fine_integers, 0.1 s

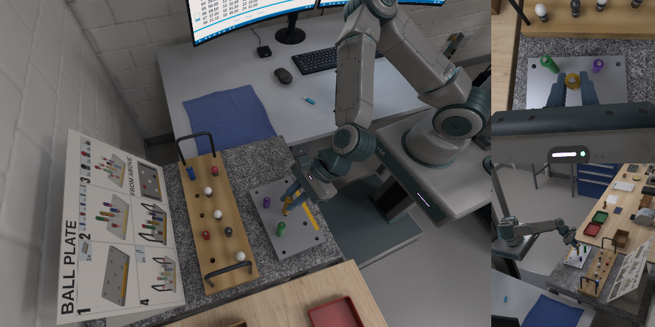R 590 9 1011, 60 1 -80, 2 -100 -1, 19. Camera 793 221 1643, -20 -49 -85, -92 40 -2
58996,922,101145,-29734,-197,-9818,1897

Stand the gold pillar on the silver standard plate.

58862,909,100436,-29739,-194,-9797,0
